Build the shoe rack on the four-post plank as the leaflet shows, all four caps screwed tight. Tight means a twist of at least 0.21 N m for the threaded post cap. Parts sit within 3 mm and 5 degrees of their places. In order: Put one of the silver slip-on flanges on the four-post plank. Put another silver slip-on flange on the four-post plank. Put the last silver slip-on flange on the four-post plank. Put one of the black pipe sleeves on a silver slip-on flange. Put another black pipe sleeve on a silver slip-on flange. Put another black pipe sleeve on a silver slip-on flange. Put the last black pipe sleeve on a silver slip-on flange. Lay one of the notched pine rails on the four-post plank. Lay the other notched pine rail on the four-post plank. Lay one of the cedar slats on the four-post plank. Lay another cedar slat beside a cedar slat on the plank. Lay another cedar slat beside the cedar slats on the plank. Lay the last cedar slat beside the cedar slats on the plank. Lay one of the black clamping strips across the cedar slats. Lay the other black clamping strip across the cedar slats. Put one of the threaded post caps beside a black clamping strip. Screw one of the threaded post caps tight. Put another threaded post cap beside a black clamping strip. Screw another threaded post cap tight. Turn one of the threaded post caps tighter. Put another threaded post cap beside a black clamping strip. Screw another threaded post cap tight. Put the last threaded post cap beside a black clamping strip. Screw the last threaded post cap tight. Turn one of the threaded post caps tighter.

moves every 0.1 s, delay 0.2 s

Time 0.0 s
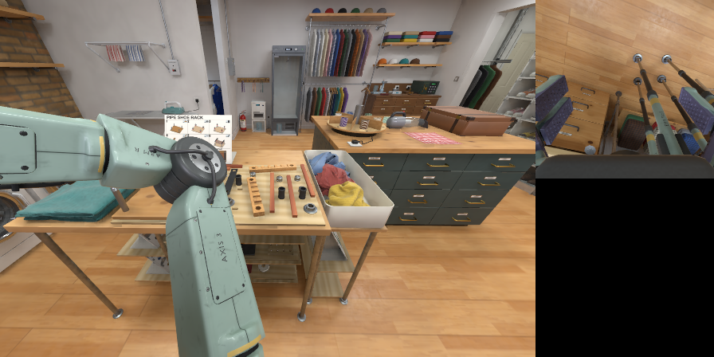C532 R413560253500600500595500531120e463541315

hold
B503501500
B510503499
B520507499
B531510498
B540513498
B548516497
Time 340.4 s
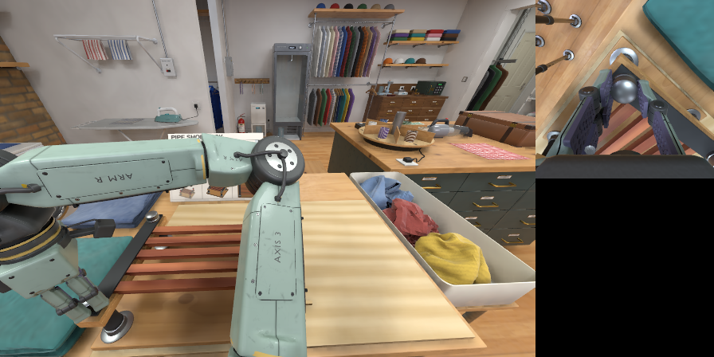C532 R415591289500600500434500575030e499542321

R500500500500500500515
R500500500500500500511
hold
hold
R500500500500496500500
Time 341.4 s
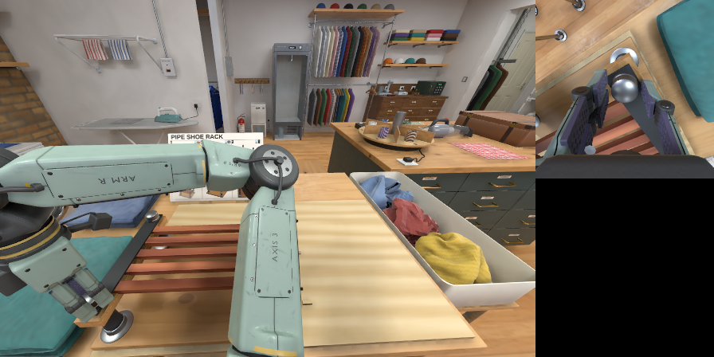C532 R415590289499600500408500539041e497547324

R500500499501442500500e499500500
R500500499500442500500e500498499
R500500500500441500500e498503501
R500500501500442500500e499502501
R501500500500442500500e502499500
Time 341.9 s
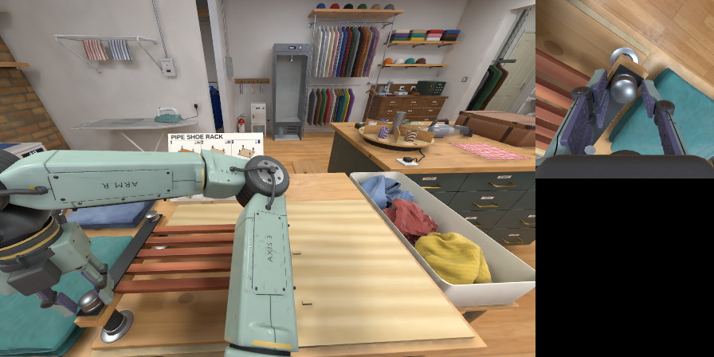C532 R415590289500600500424500435041e493555327

R501500500500441500500e502497499
R500501500500442500500e500500500
R500500500500442500500e500498499
R500500500500442500500e500498499
R500499500500442500500e499502501
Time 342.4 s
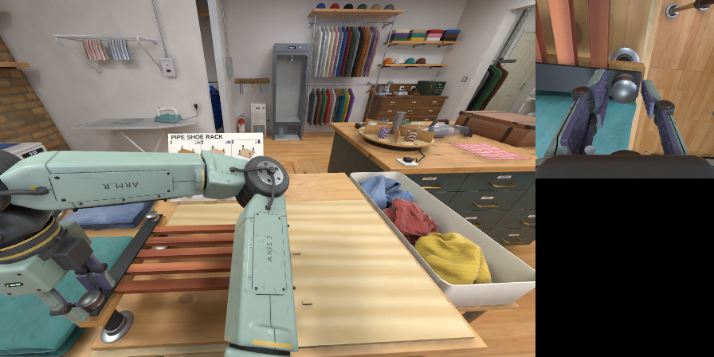C532 R415590289500600499524499403041e493555327

R500500501500442500500e499503501
R500500501500442500500e501499500
R500500500500442500500e502495498
R500500499500442500500e500499500
R500500500500441500500e500502501
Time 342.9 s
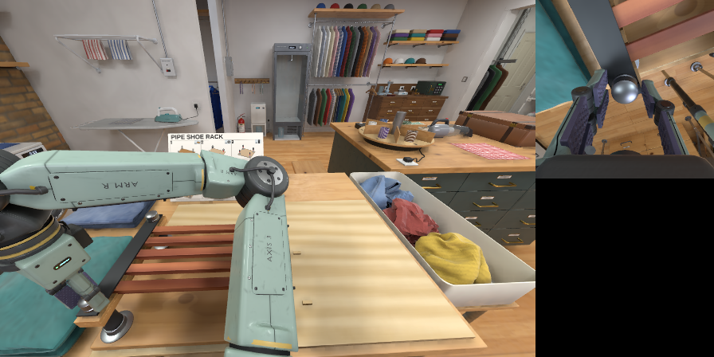C532 R415590289500600500597500477041e493555327

R500500500500442500500e501499500
R500500500500442500500e500500500
R500500500500442500500e499503501
R500500500500442500500e501500500
R500500500500441500500e497507503
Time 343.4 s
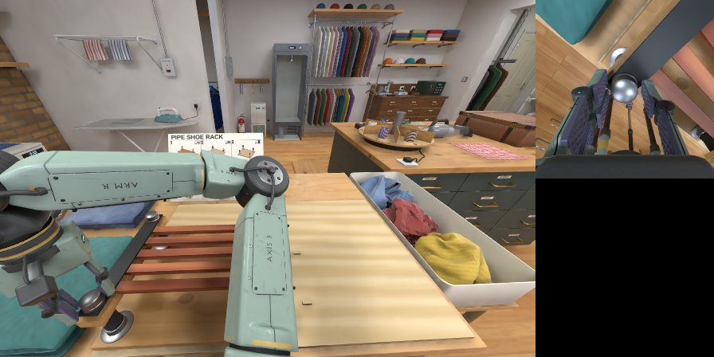C532 R415590289500600500564500577041e493555327

R500500500500445500500e498505502
R499501500500465500500e501499500
R500500500500489500500
hold
hold
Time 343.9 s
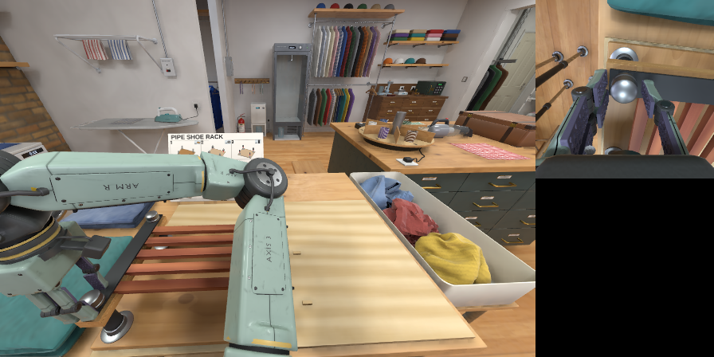C532 R415590289500600500484500599041e492556328

R500500500500500500460
hold
hold
hold
hold
hold
